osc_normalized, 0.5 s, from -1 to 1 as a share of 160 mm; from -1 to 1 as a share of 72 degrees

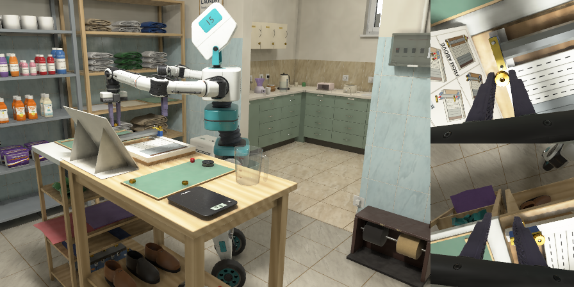R 389 -41 159, 0 -1 -100, -45 90 -1, 38. L 579 281 162, 0 1 -100, -77 -64 -1, 23. Base. Camera -92 2108 572, 8 -96 -26, -100 -8 1

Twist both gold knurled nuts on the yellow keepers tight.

[0.020, 0.571, -0.031, -0.003, 0.005, 0.149, 0.41, 0.000, 0.000, 0.000, 0.000, 0.000, 0.000, 0.79, 0.000, 0.000, 0.000]
